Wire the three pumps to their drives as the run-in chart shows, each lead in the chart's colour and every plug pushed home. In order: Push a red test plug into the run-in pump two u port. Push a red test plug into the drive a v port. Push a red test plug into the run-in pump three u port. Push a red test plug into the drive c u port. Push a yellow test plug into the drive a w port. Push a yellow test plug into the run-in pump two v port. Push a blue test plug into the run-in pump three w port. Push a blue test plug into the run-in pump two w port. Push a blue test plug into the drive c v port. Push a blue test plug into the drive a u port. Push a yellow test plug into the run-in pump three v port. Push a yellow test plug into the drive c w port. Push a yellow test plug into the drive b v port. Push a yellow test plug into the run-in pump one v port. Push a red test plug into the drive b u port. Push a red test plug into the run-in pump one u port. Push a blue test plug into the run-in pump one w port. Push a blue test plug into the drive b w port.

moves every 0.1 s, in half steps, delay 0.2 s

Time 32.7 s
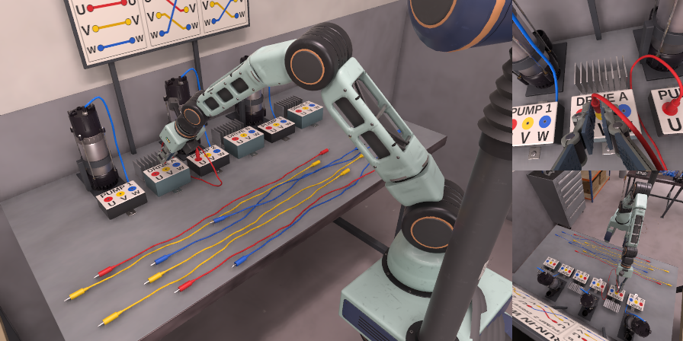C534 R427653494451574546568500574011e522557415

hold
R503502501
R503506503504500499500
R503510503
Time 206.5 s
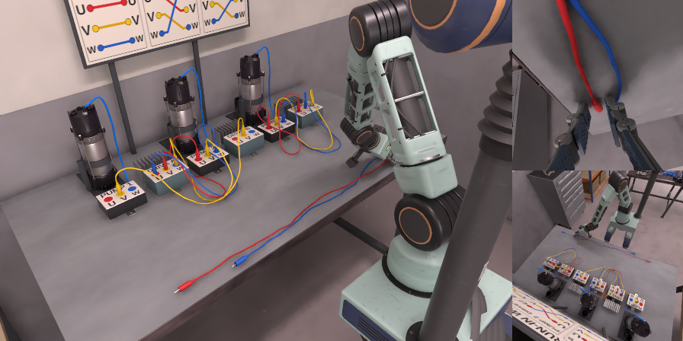C534 R597674514554567552431499573025e552551435

hold
hold
hold
hold
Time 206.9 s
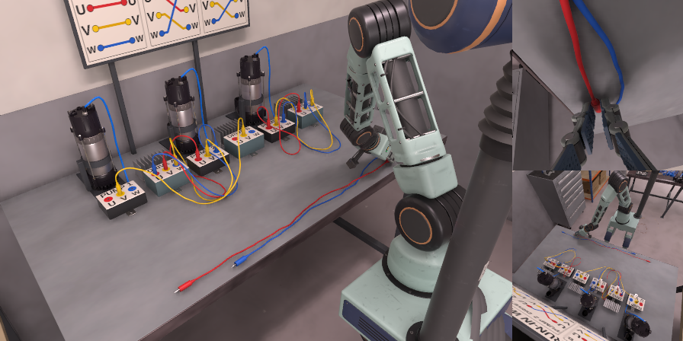C534 R598674514555566551432500573011e552551436

hold
hold
hold
R479482511
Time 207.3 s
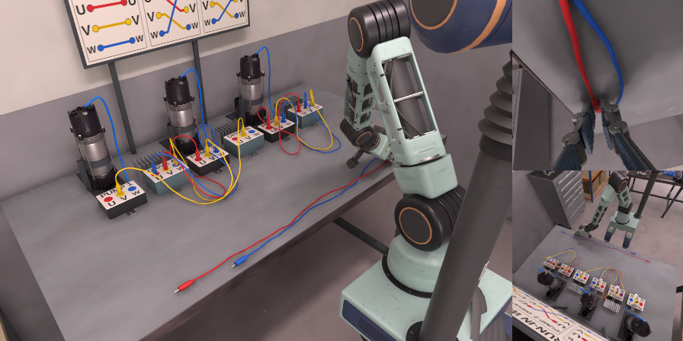C534 R598674514555566551432500573011e552551436

R458456520500502506500
R440426522502514518500
R425416521502522531500
R408422514501528540500
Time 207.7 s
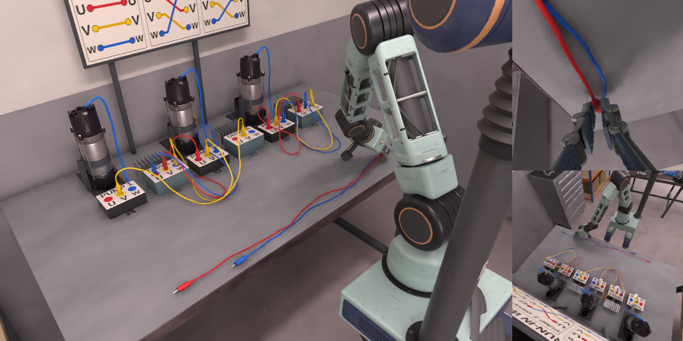C534 R592668517553568550433497574011e552549432

R396436503502530544500
R389452491502532544500
R391464484502530544500
R390472480502530544500
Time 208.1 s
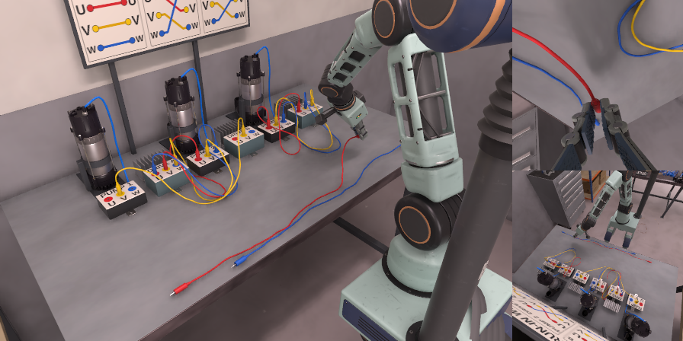C534 R572653519541581542454479586011e559543422

R391474478502532544500
R391476478503532546500
R393476477502530544500
R394476479502532544500
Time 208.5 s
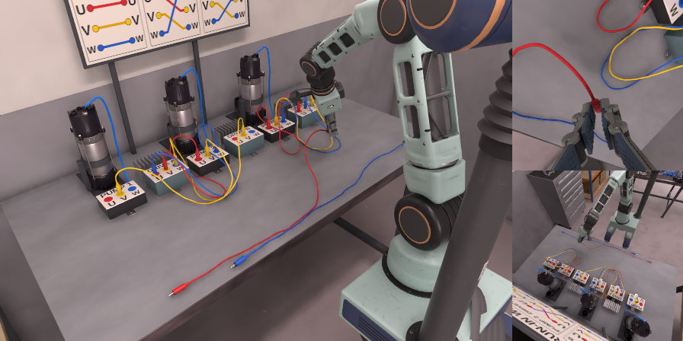C534 R548646515523590536483467593011e561541418

R393478483502532544500
R392478492503532546500
R396480503504530543500
R396484518504530543500
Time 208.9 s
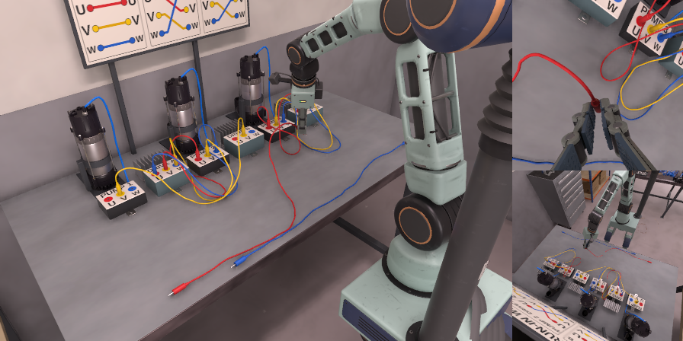C534 R525641511502594535517465592011e561540415

R398486528503530546500
R404488541503530546500
R409492550504530543500
R413496561504530543500
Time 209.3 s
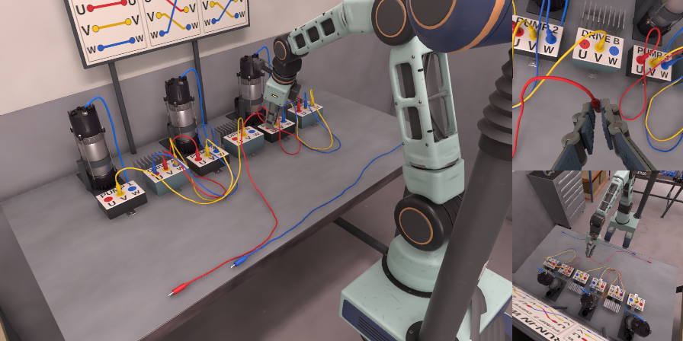C534 R503638515481590539548474584011e558541417

R420504569505530545500
R431532570506530542500
R442560560506526536500
R462574538503516522500
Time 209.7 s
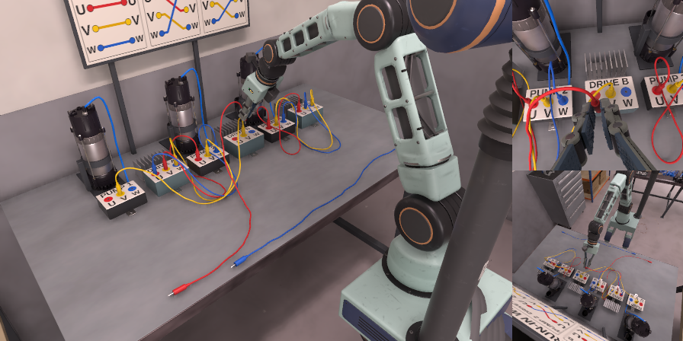C534 R485638528464580548572491569011e553545425

R487570517
R499544503
R502516499
R502502499500500500500
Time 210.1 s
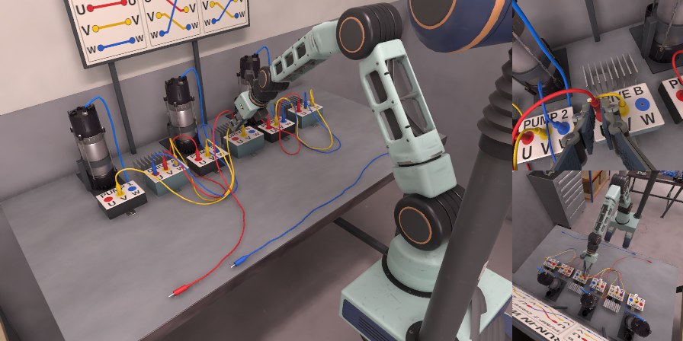C534 R478652535459574553579500562011e548553436

hold
hold
hold
hold
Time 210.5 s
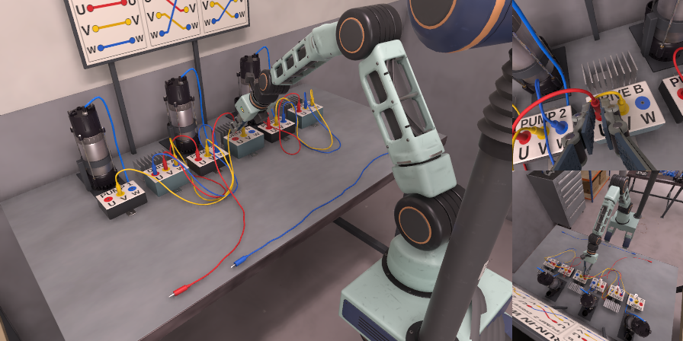C534 R478653535459574553579500562011e548553437

R500502500
R501508497
R501512497501500502500
R500512500
R501510502
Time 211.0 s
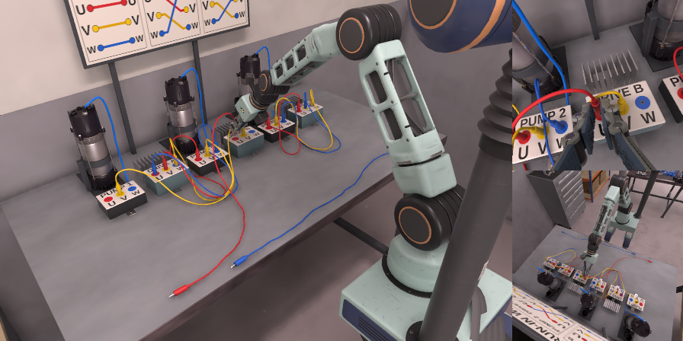C534 R478654535459574553579500562011e548553437

R500510500
R500512500
R500512500
R500512500
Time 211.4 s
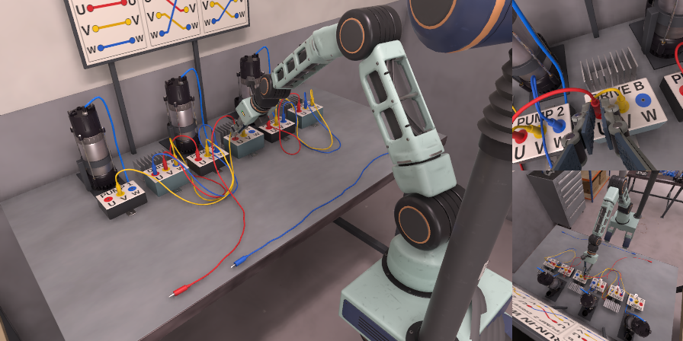C534 R478656535458574553579500562011e548554438

R501514497
R501518497499500498500
R501520497
R501520497
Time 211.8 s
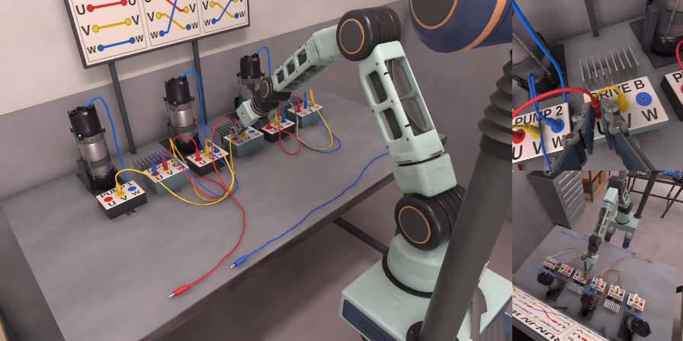C534 R478657535458573554579500562011e549555439

R503524497
R503528495
R503532495
R503536495
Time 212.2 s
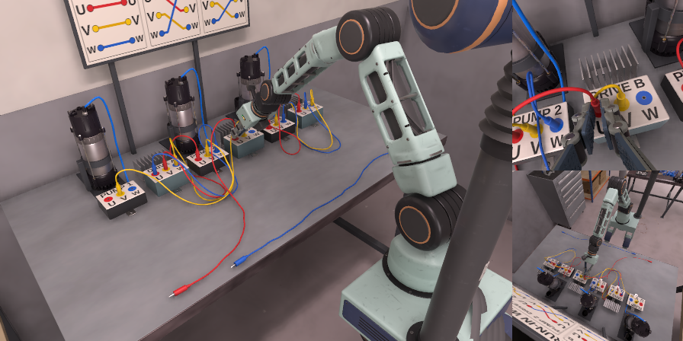C534 R478658535457572555579500561011e548555439

R503540495
R504544494
R504548492
R506546492
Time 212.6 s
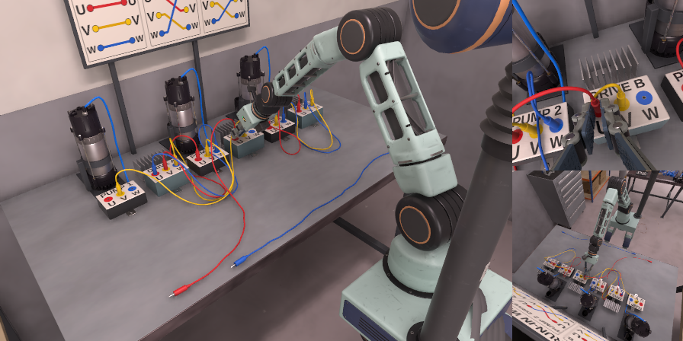C534 R478659535457571556579500561011e549555440

R506548492
R507554489
R497506503500500500500
R497504503497500499500
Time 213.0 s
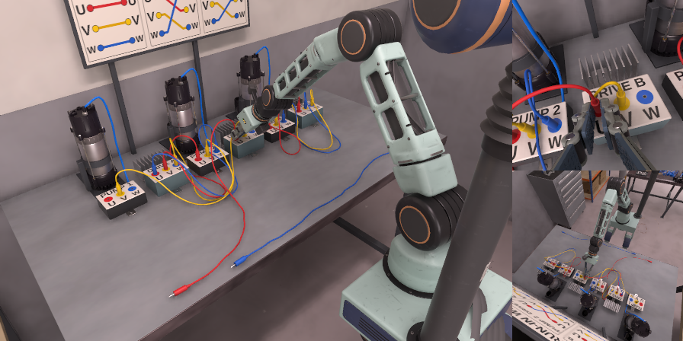C534 R478660535456570557579500561011e549556441

hold
R499504503
hold
hold
